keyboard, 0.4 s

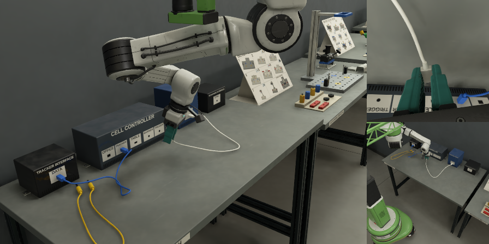R -78 546 1182, -33 94 12, -35 0 -94, 15. Base. Camera 629, -2 38 92, 100 5 0

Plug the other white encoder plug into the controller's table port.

> a14 r3 w42 e16 x9
